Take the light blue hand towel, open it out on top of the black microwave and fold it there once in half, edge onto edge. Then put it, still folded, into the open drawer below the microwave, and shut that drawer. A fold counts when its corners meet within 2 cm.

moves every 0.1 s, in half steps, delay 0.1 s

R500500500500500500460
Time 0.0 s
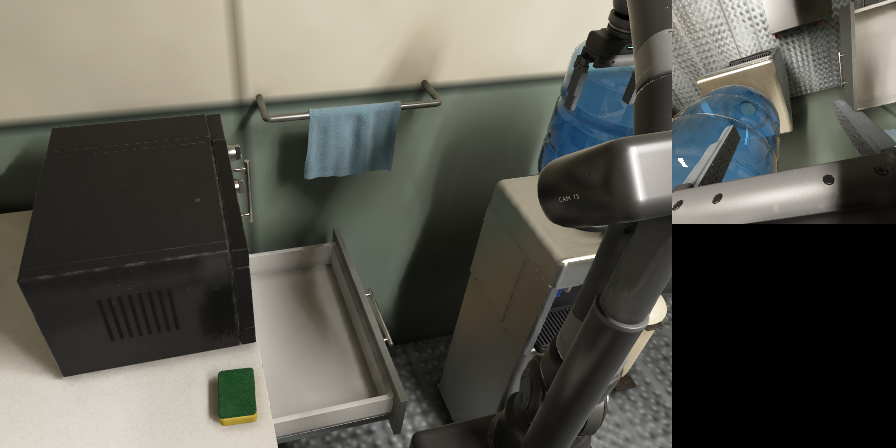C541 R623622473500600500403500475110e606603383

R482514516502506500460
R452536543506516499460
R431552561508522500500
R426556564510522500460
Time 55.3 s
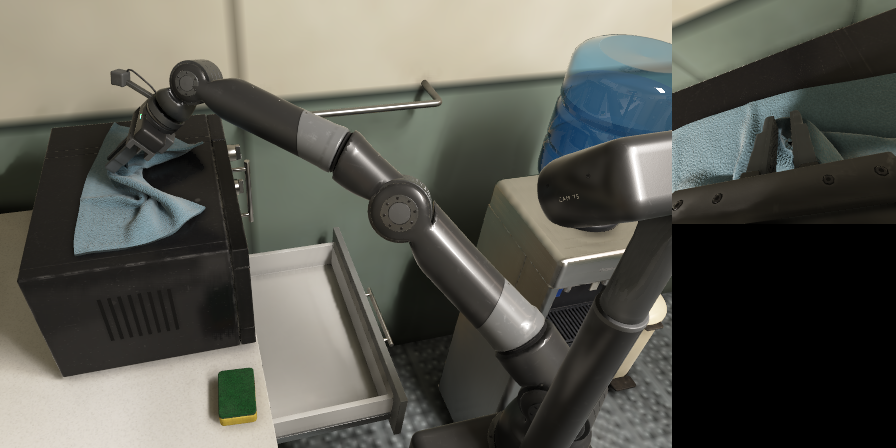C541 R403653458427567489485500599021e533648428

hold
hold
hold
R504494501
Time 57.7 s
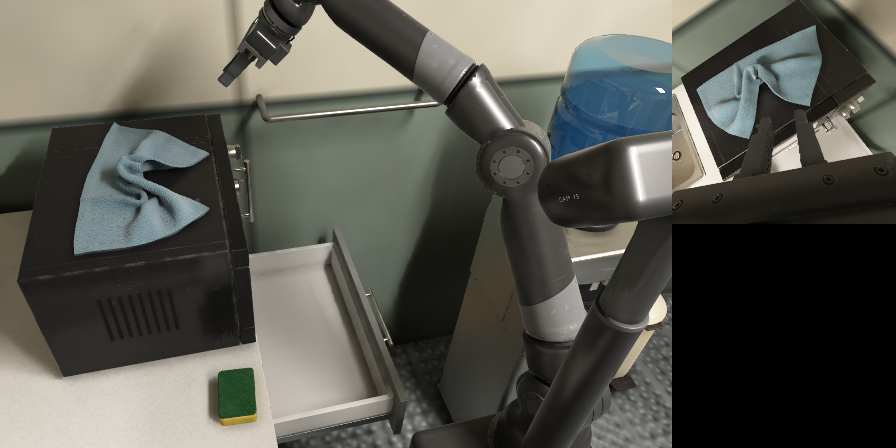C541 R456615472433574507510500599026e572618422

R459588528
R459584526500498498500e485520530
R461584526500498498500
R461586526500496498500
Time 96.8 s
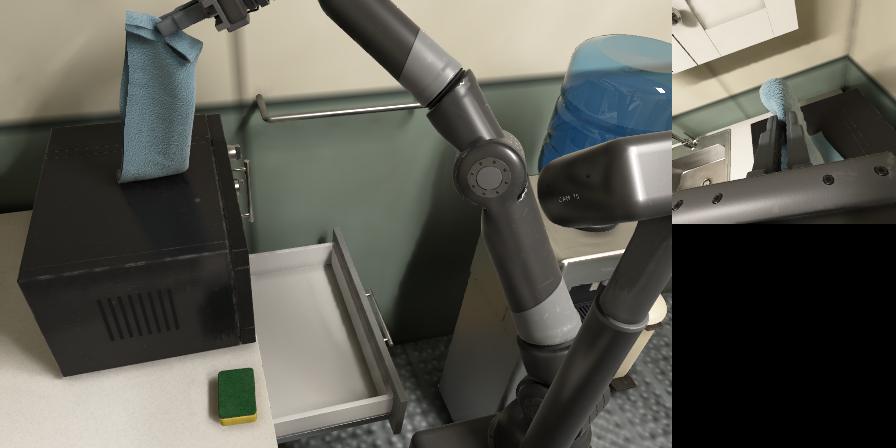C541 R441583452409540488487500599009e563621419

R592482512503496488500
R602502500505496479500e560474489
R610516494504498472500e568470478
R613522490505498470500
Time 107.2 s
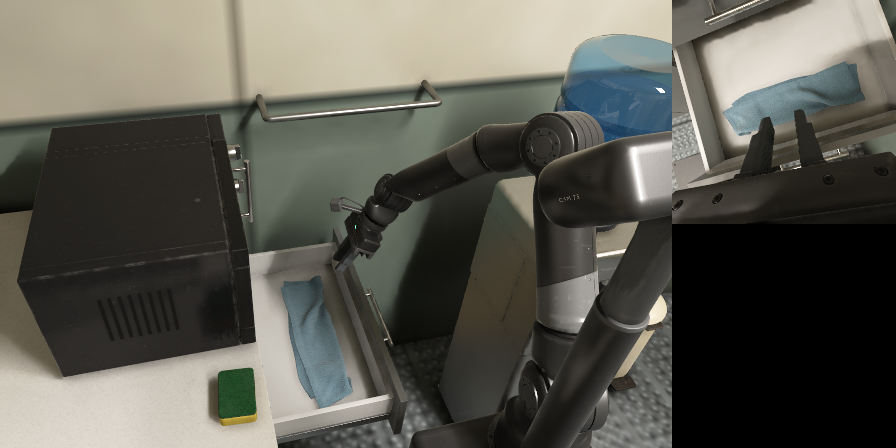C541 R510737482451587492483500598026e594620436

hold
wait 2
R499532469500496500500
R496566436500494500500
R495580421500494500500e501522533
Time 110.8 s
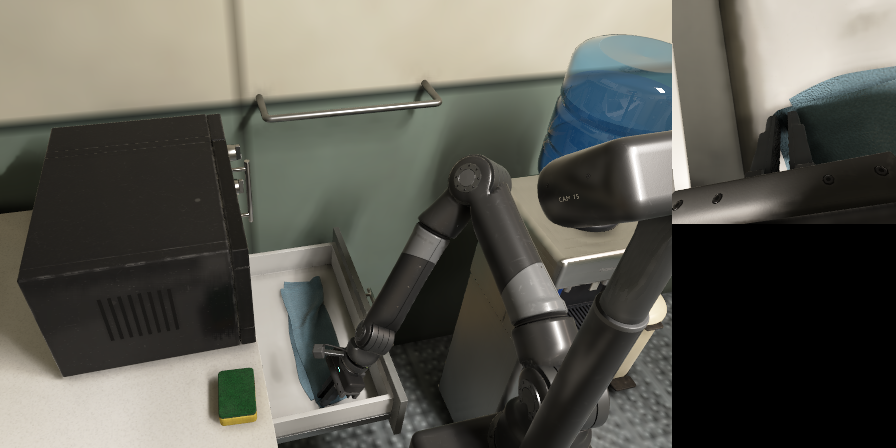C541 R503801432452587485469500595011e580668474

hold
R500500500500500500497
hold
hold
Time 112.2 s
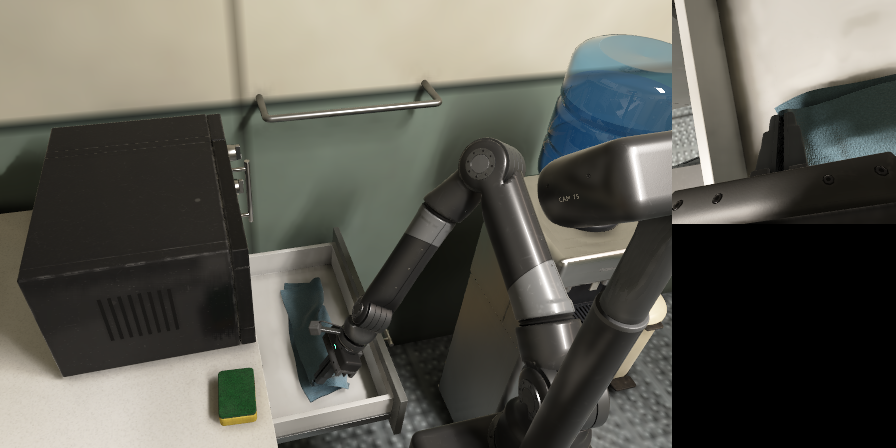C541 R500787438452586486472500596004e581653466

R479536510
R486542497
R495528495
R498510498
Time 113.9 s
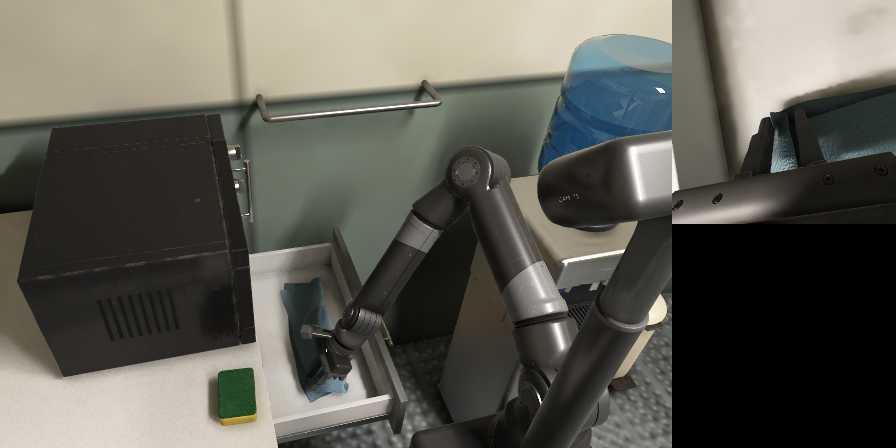C541 R496793439452586486472500596026e577658468

R517426533
R518424549500504500500
R519422564500504500500
R521420572500504500500
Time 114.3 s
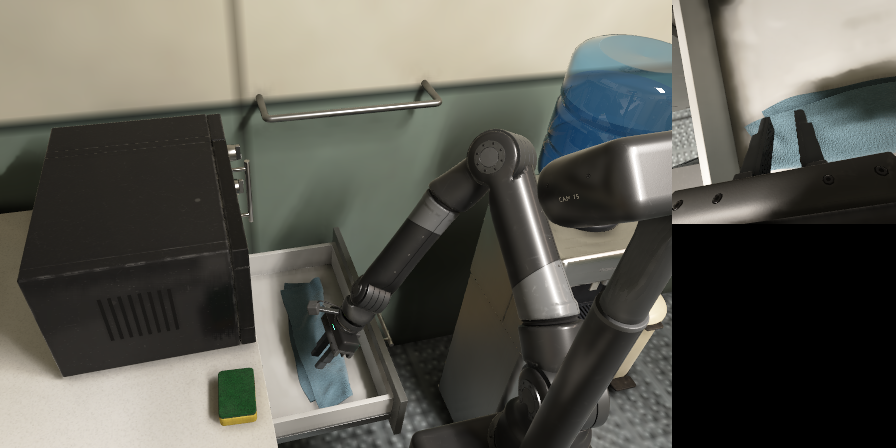C541 R500779444452586486473500596026e583642459

R521420572500504500500e527438444
R521420572500506500500e526448448
R519420572500506500500e523456452
R519420572500504500500e518462455
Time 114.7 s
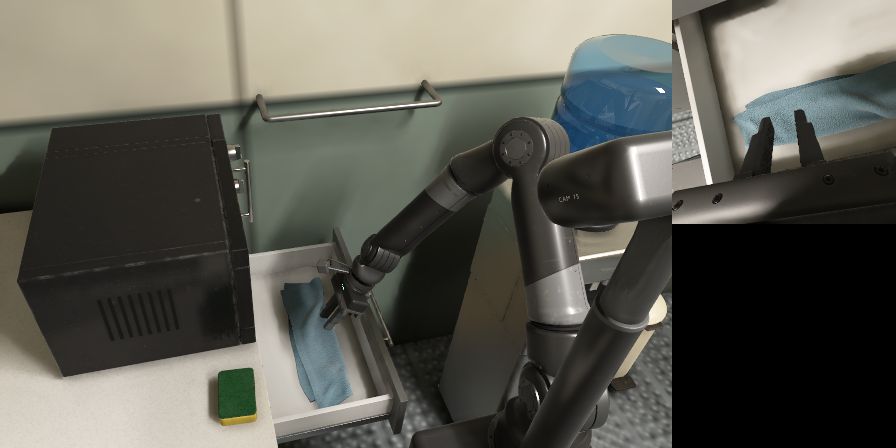C541 R504762460451586488477500597026e589628446

R519420572500504500500e515468458
R521420572500506500500e514474464
R518426567500506500500e512480472
R511454541e507490485
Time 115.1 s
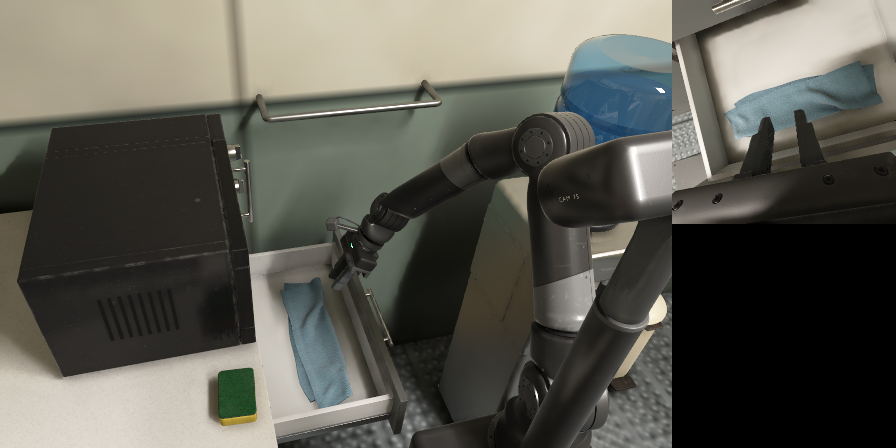C541 R508745475451586490480500598026e593621437

hold
R500500502
hold
hold
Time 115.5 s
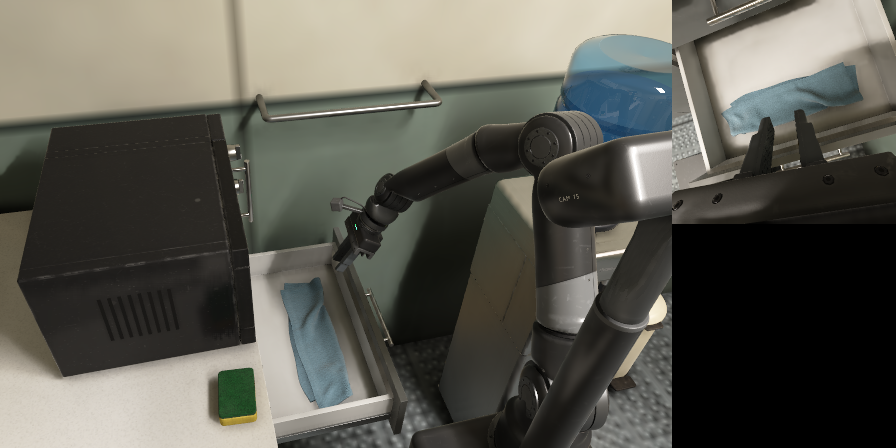C541 R510737482451586491482500598026e594620435

hold
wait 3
R490540479500498500500
R480580461500494500500
R474596451500492500500
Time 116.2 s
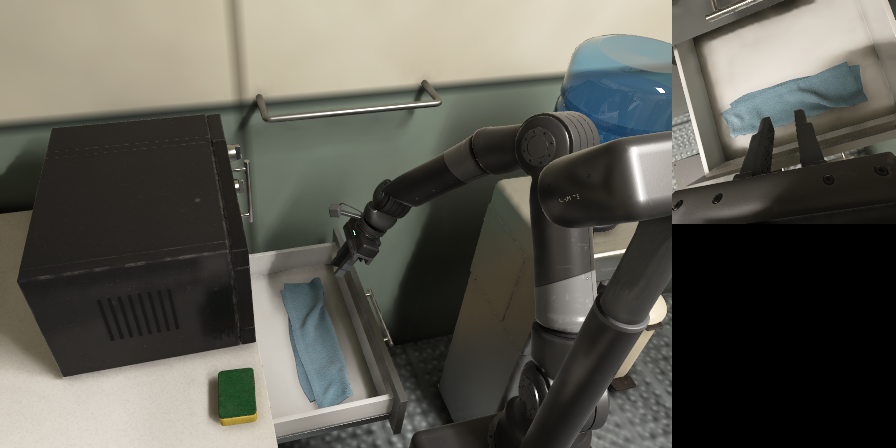C541 R509743480451586490481500598026e593621437

R476592452500494500500
R478592452500494500500
R476592452500494500500
R476592452500494500500
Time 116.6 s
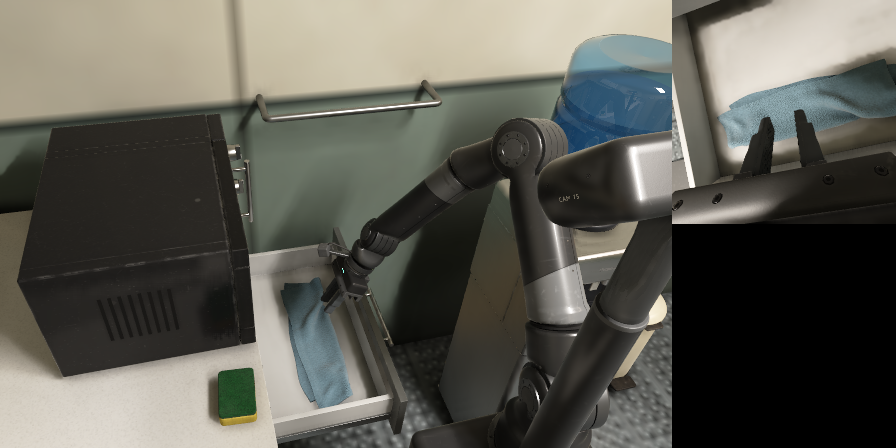C541 R504761471451586488477500597026e588631449

R477592454500494500500
R477592456500494500500
R476592460502494500500
R474590472
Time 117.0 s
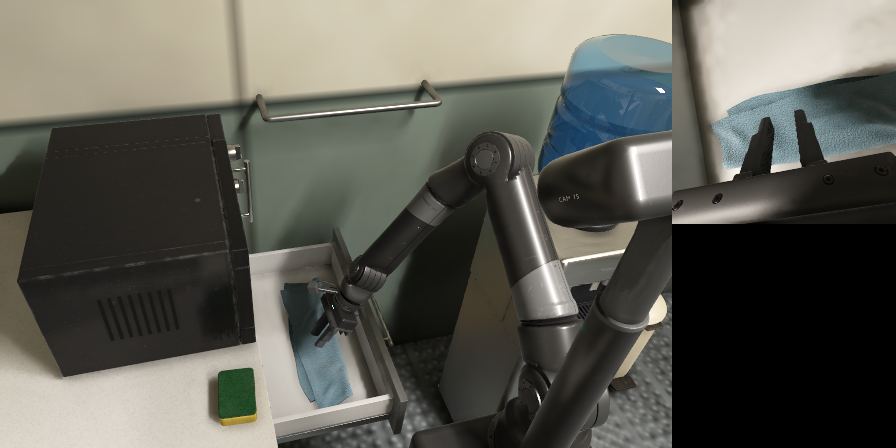C541 R498783459452586485472500596026e582646461

R475582484
R483560492
R489534495500500500500
R496514499
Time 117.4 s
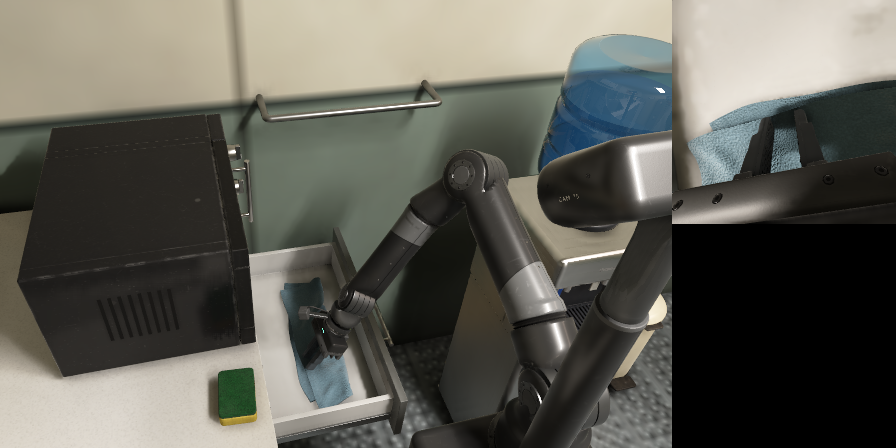C541 R494799456452586485471500596026e576662470

hold
hold
hold
hold
R500500500500500500497
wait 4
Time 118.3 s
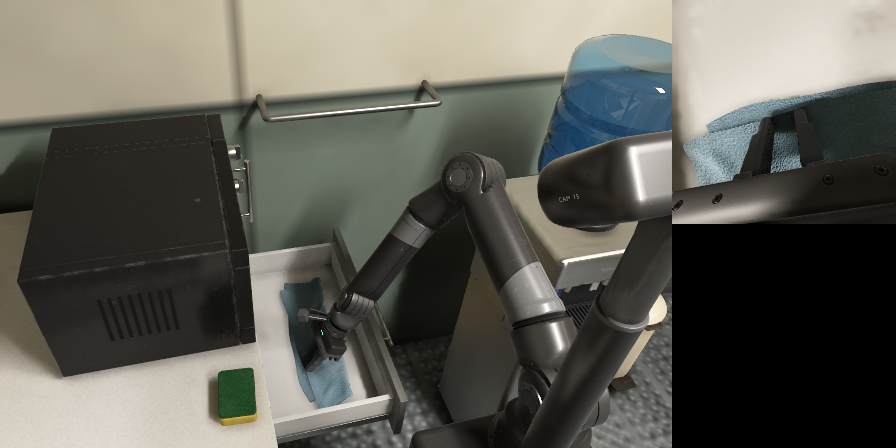C541 R493800456452586485471500596026e575664471

R500500500500500500497
hold
R500500500500500500497
hold
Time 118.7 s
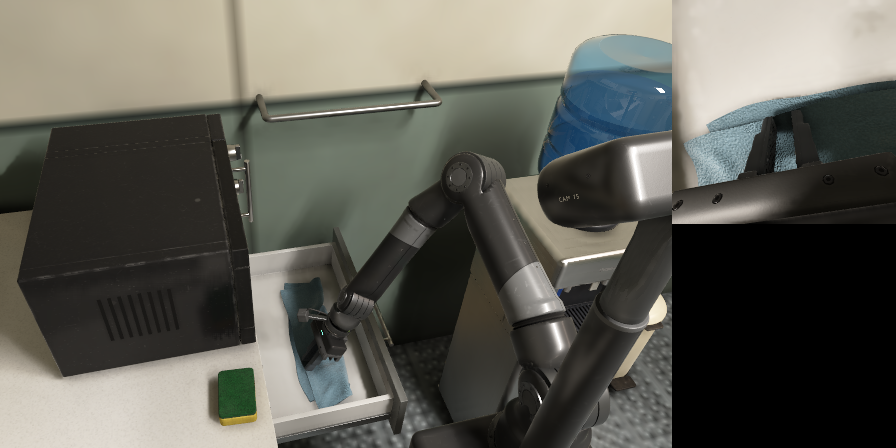C541 R493800456452586485471500596020e575664471

R500500500500500500497
hold
R500500500500500500497
hold
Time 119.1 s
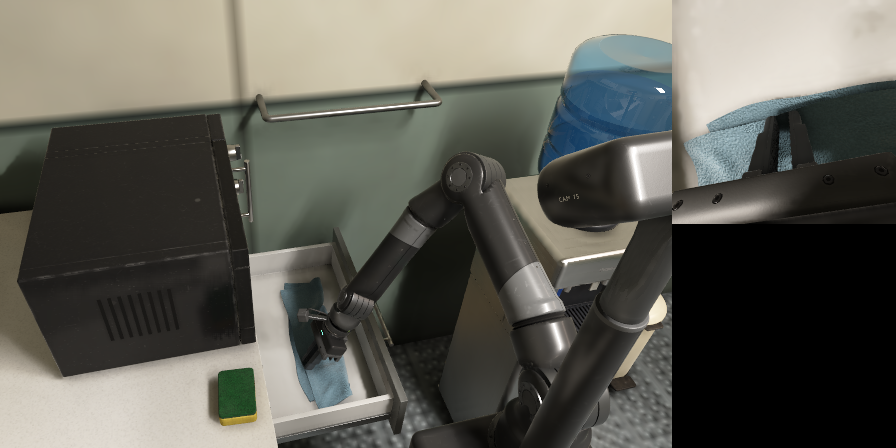C541 R493800456452586485471500596014e575664471

R500498500500500498497
hold
R500500500500500500497
hold
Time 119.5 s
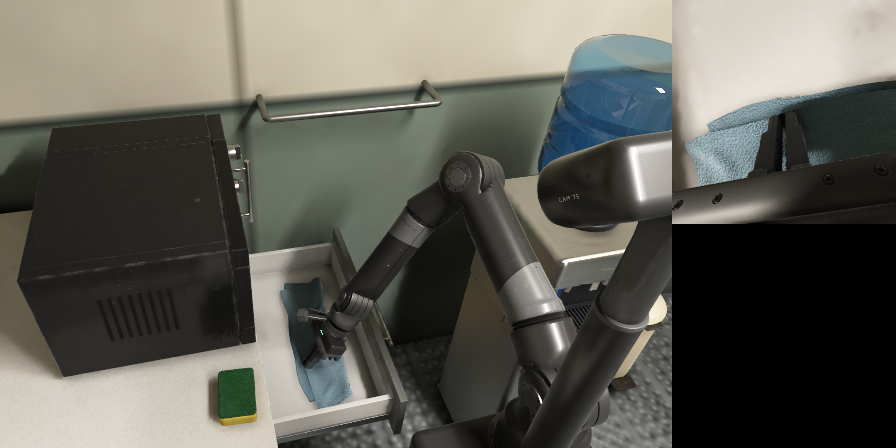C541 R493800456453587485471500596007e574663470

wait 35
R500500500500500500526
hold
hold
hold
hold
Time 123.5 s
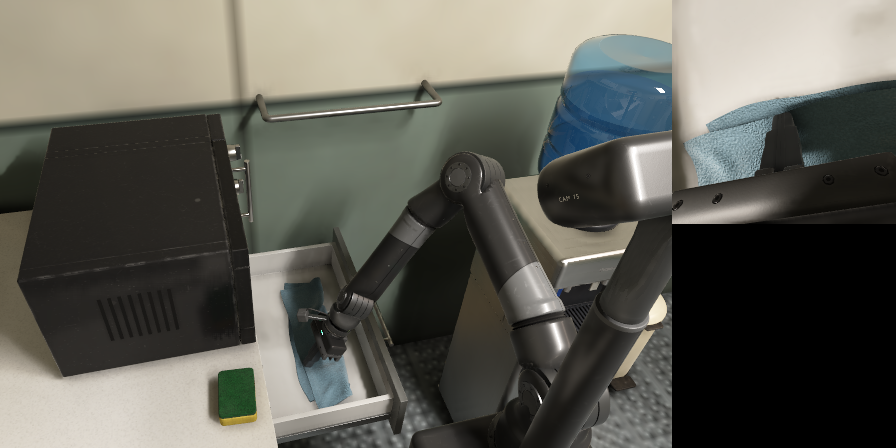C541 R493800456452587485471500596000e575663470

hold
hold
hold
hold
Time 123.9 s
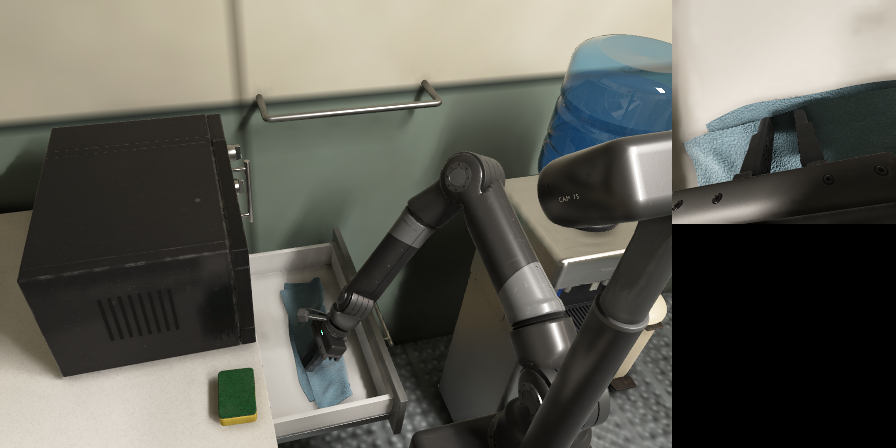C541 R493800456452587485471500596026e575663470

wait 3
R498498500
R498496500
R500496500
hold
R500502500
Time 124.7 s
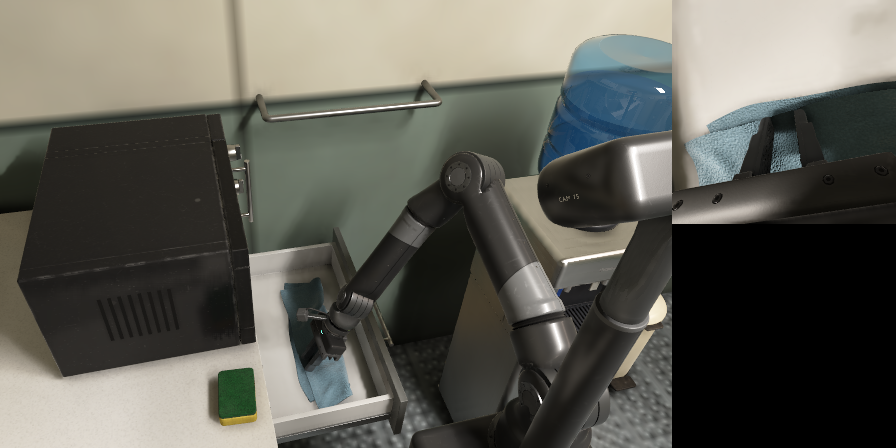C541 R493799456452587485471500596026e574663470

R500504500
R500504500
hold
hold
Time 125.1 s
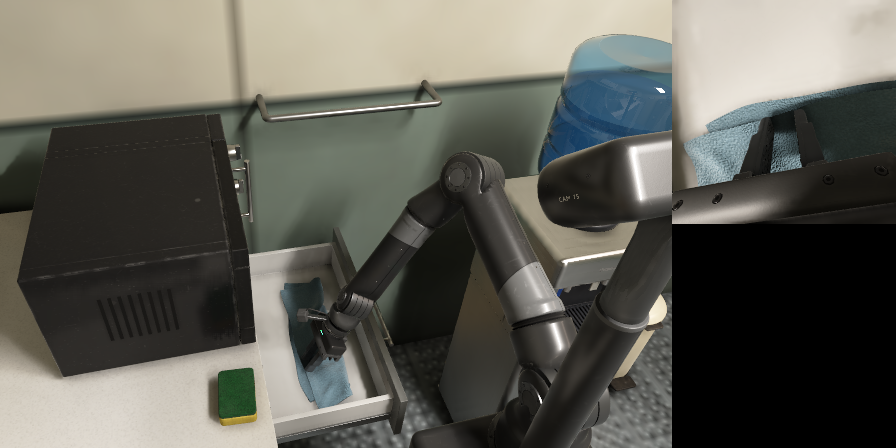C541 R493800456452587485471500596026e574663470

hold
R500500500500500500497
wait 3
R500500500500500500497
hold
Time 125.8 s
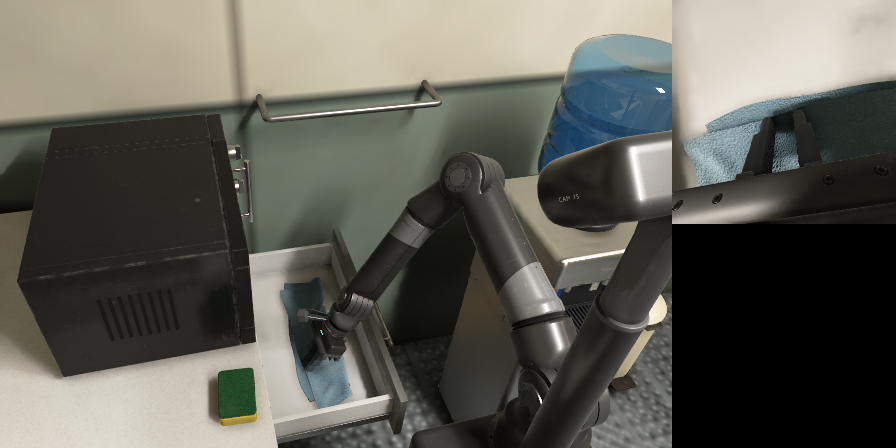C541 R493800456452587485471500596023e574663470

R500500500500500500497
hold
R500500500500500500497
hold
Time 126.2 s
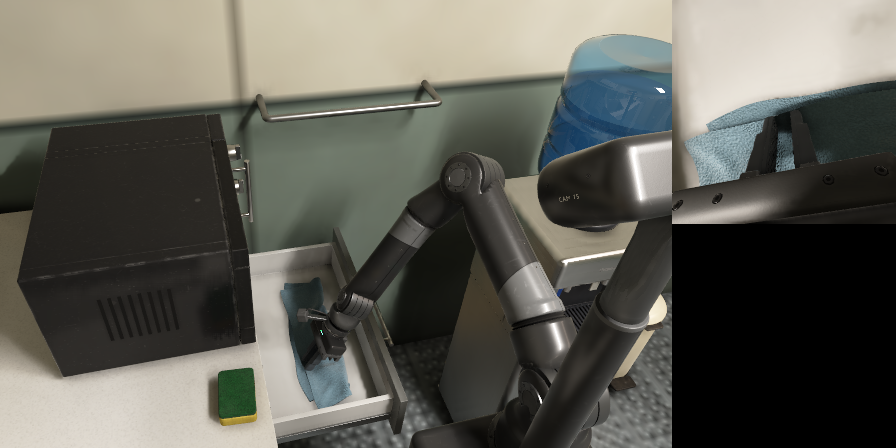C541 R493800456452587485471500596017e574664470

R500500500500500500497
hold
R500500500500500500497
hold
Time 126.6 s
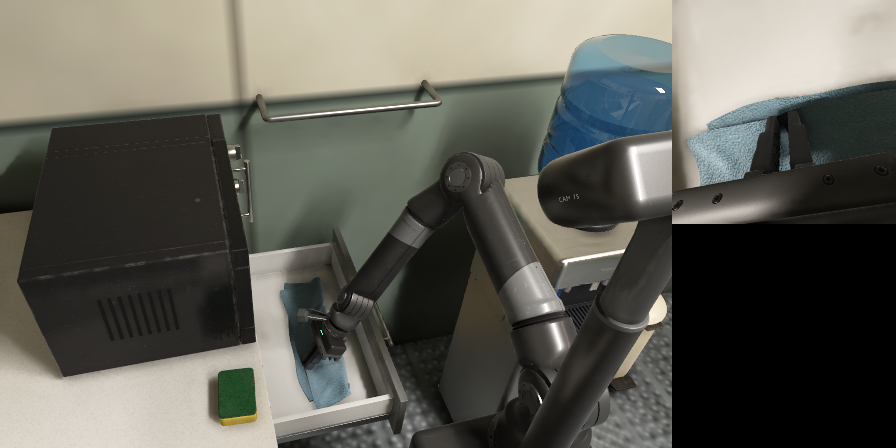C541 R493800456452587485471500596012e574664470

R500500500500500500497
hold
hold
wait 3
R501482504500502500500
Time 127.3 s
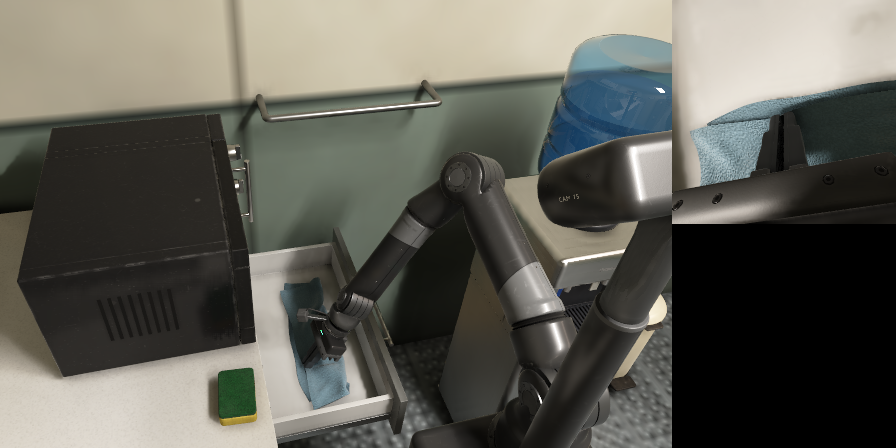C541 R493800456452587485471500596004e575664470

R500466510500504500500
R496460518500504500500
R491464521500504500500
R486470526
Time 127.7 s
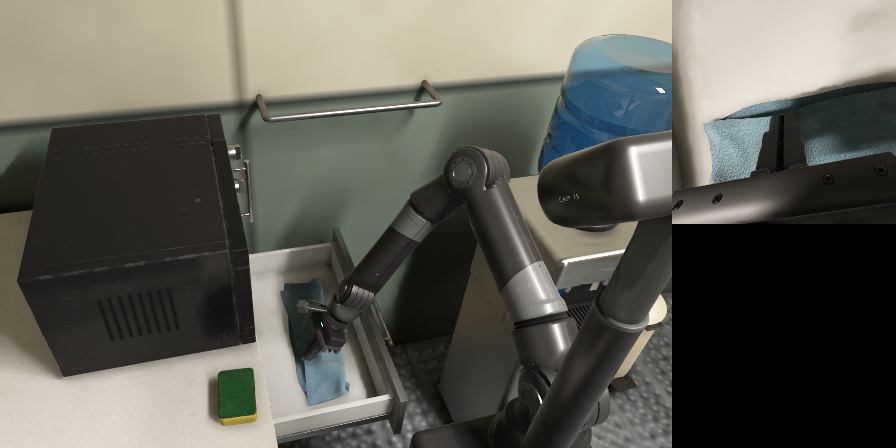C541 R493795458452587486473500596003e575658468

R481480529
R479496532
R479510530
R481526520
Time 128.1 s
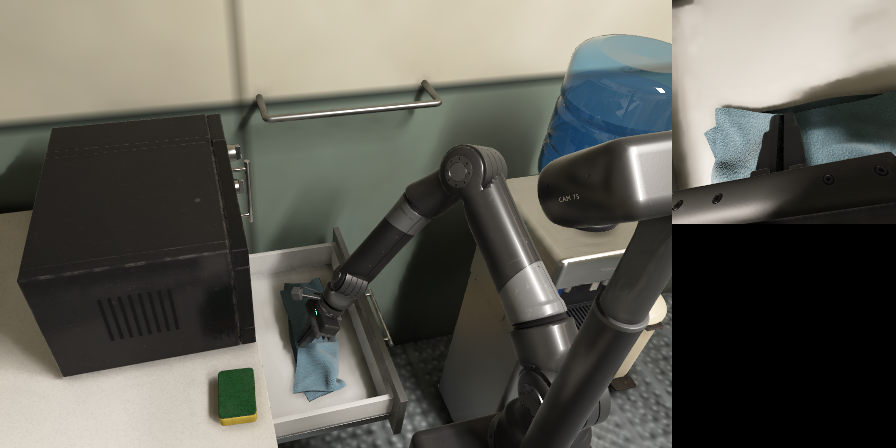C541 R489791465452587487474500596003e572655465

R485532511
R493522503
R498508502
hold
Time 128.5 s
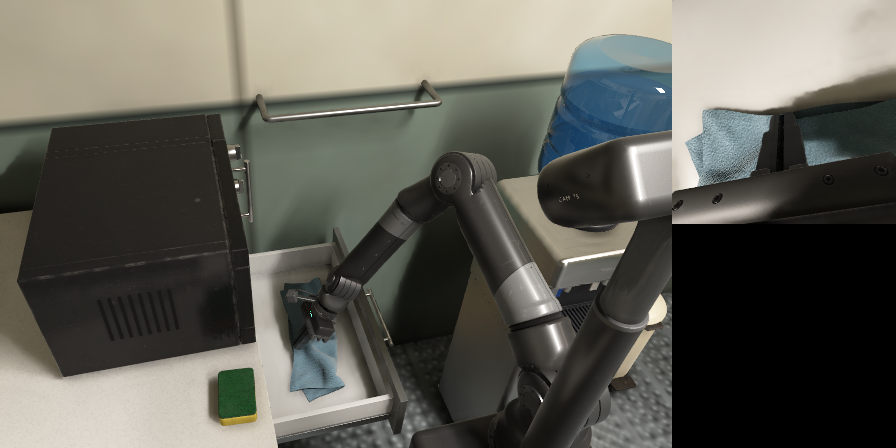C541 R486796467452587487474500596003e569660466

hold
hold
R508502492
R514504483500498500500
R517506479
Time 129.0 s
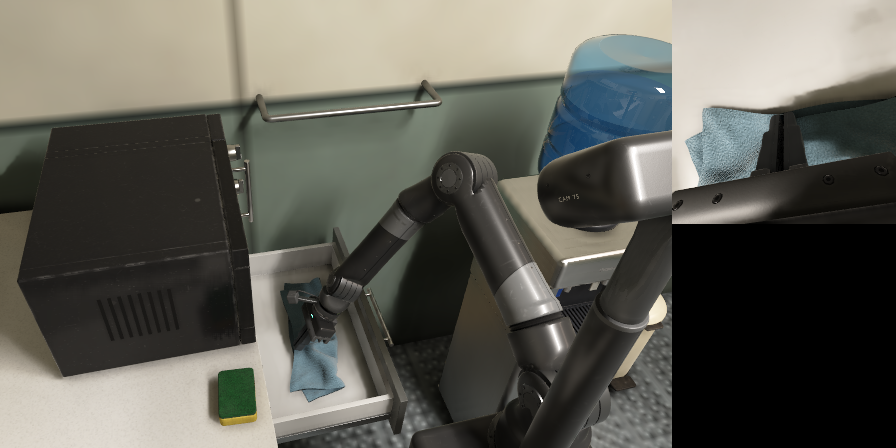C541 R488796466452587487474500596003e569660467

R516506481500498500500
R511504488
hold
hold
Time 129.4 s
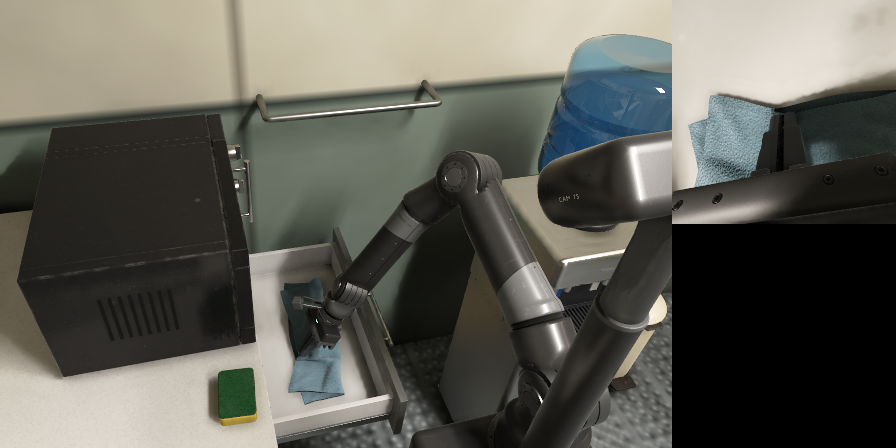C541 R490797463452587486472500596003e572661468

R500500500
R500500500500500500522
hold
hold
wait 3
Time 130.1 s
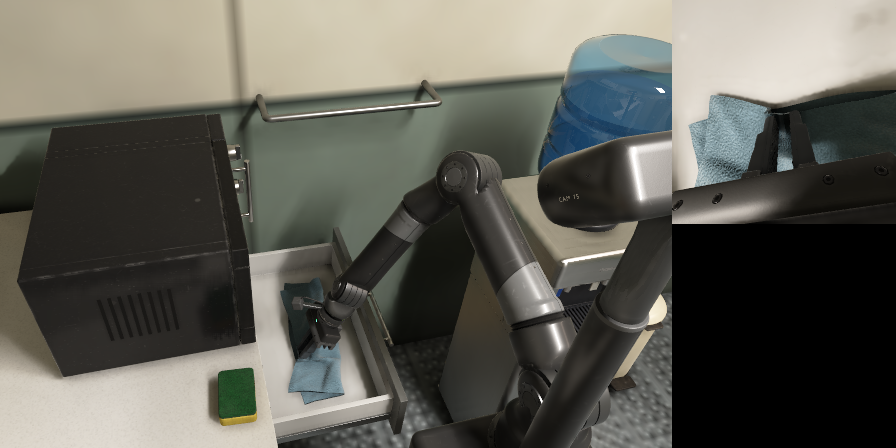C541 R490797463452587486472500596020e572661468

hold
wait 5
R502496500
R506482501
R508464502
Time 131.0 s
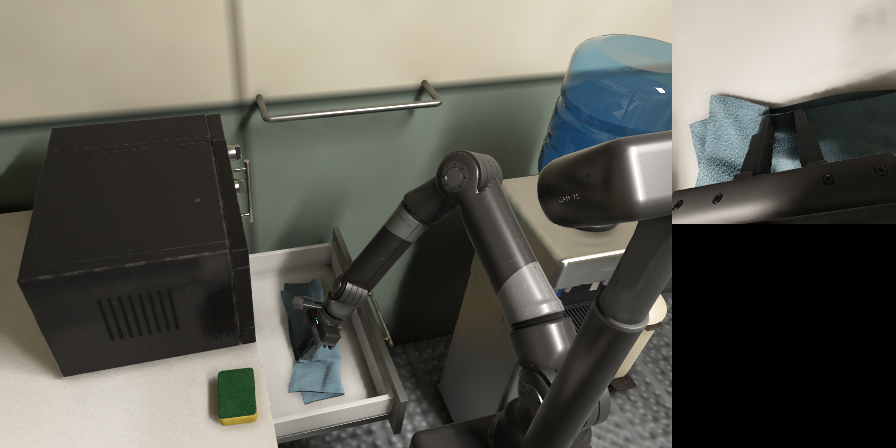C541 R490797463452587486472500596025e572661468

R511448505
R515438507e524448475
R522428513e532440468
R528418521500504500500
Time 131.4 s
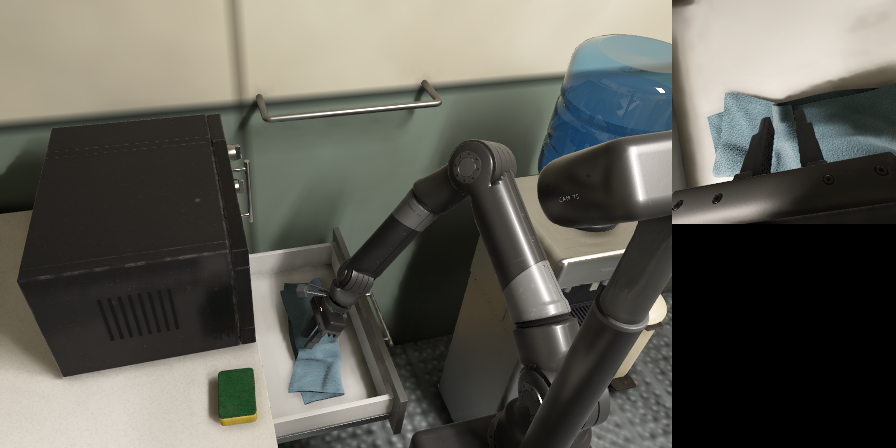C541 R493787464452587487472500596025e575652464

R532412523498506500500
R533410528498506500500
R535410528500504500500
R535410528500506500500
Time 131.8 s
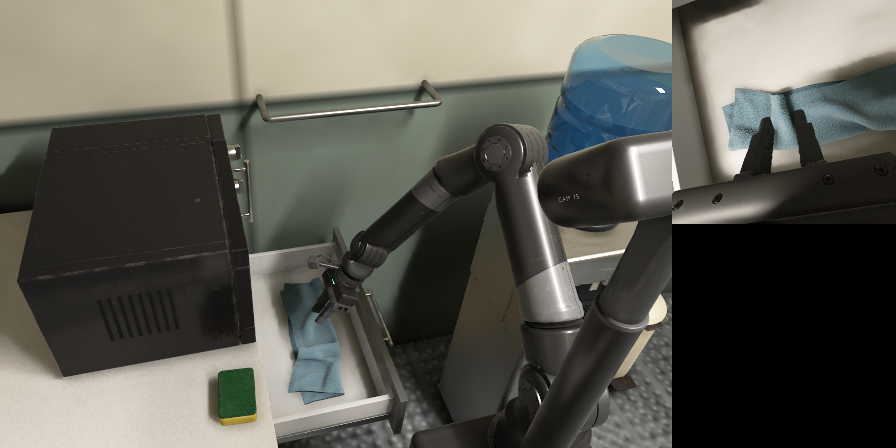C541 R499769469452587488476500597025e583637454

R535408528500506500500
R535408528500506500500
R535410528500506500500
R531416527
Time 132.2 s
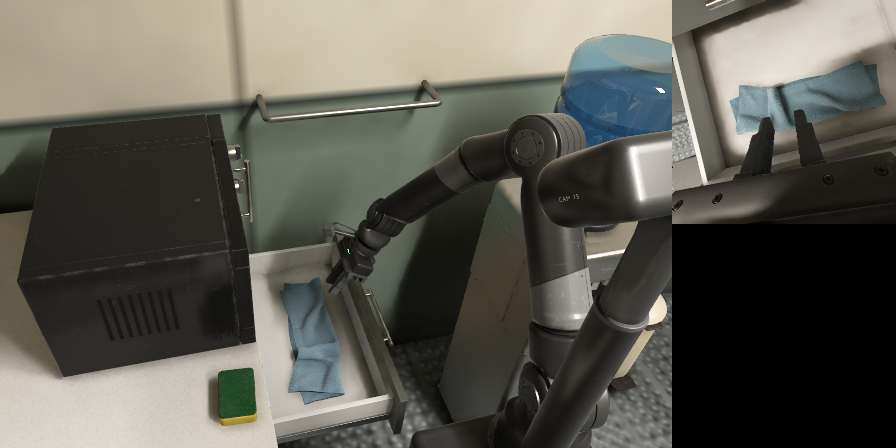C541 R507749475451587490480500598025e590624440

R519446516498502500500
R507482506
hold
hold
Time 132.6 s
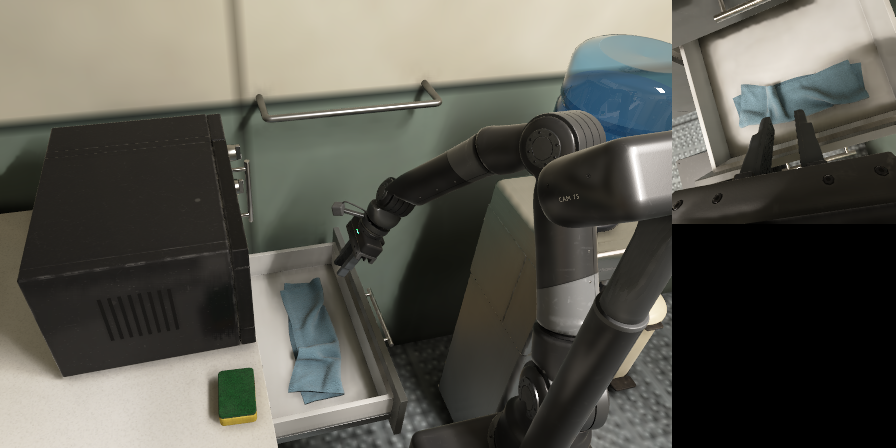C541 R511737479451587491482500598025e593618432

R480532524
R459564546500498500500
R451582557500496500500e464570588
R451578555502496500500e464572580
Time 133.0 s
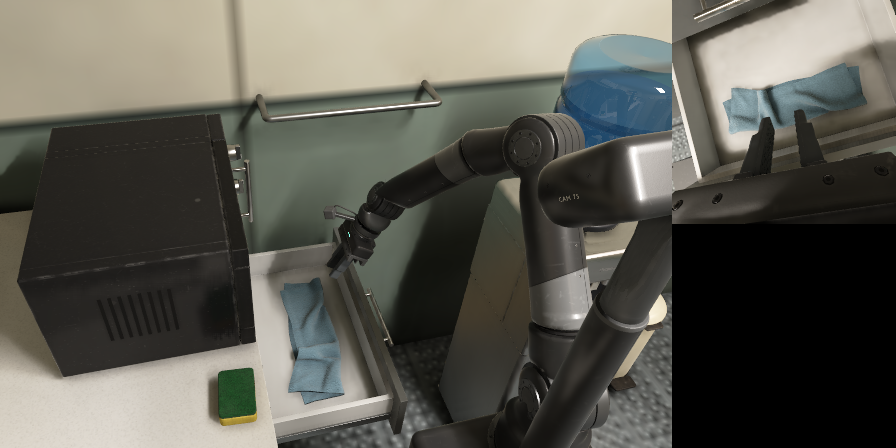C541 R506746485451587490481501598025e590624440

R453578555
R453578557502498500500
R451578557500496500500
R451578557
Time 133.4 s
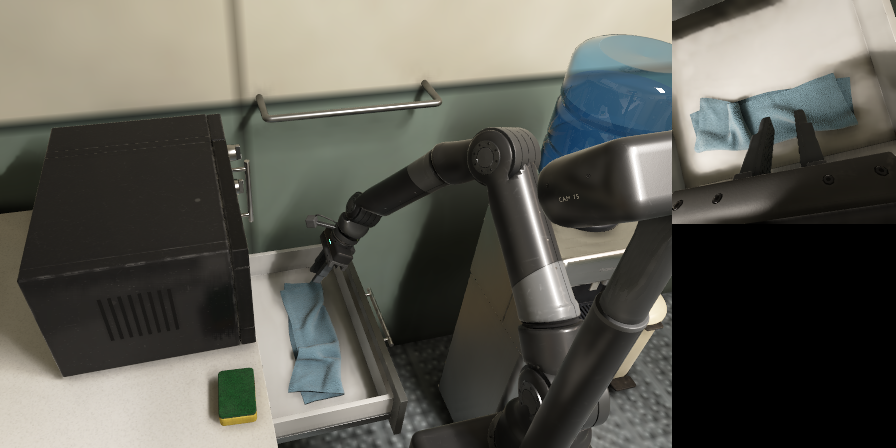C541 R497761495451587489479500598025e581640456

R453578555502498500500
R453578555502498500500
R452578551502498500500
R455580545502498500500
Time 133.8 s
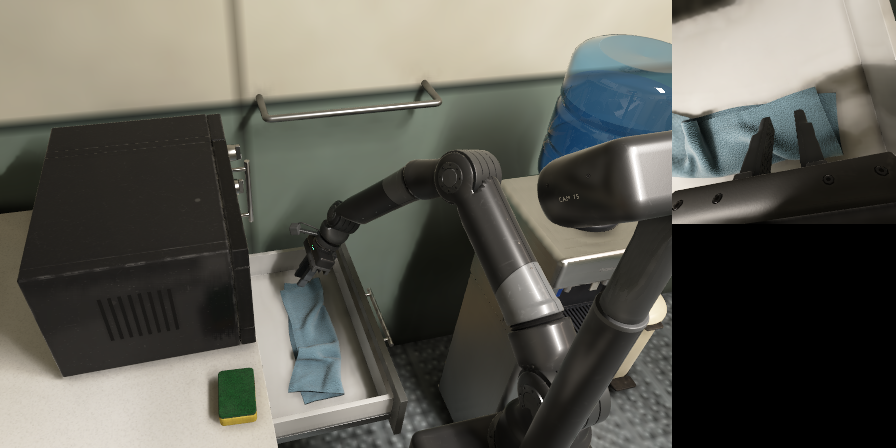C541 R485780509452587488476501597025e571658466

R461582526
R468580507
R478560499
R486534497
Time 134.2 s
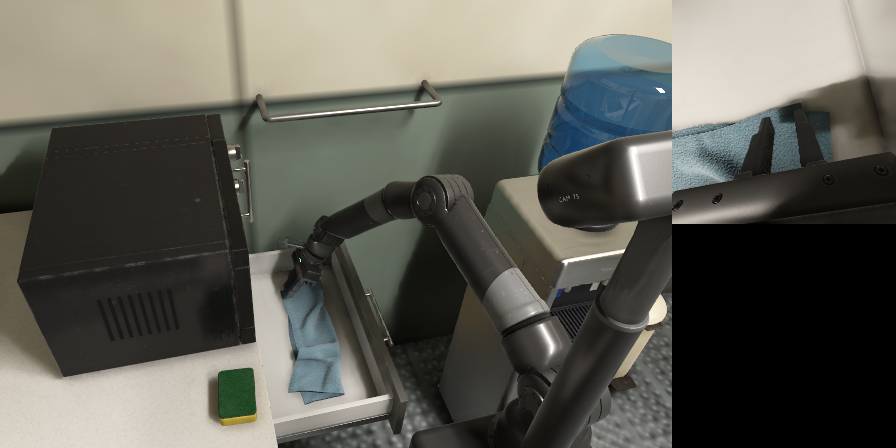C541 R477797513452587488475500597025e562677471

R496514499
hold
hold
hold
R500500500500500500497
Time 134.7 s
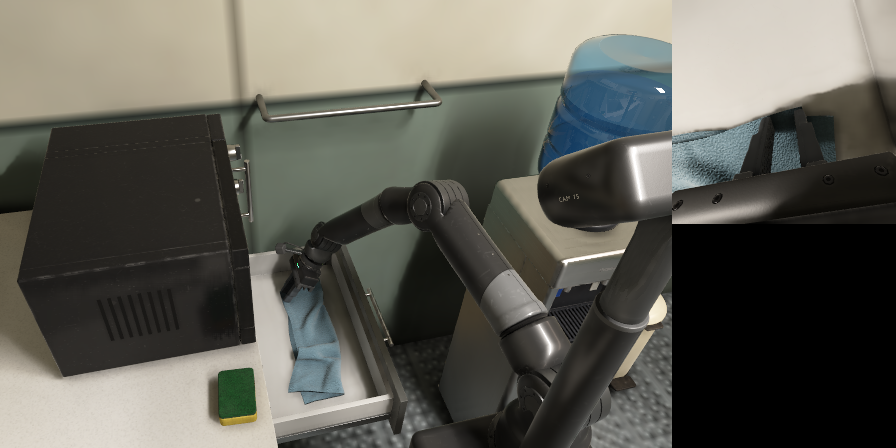C541 R476800513452587488476500597025e560681471

hold
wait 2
R500500500500500500497
R500500500500500500497
hold
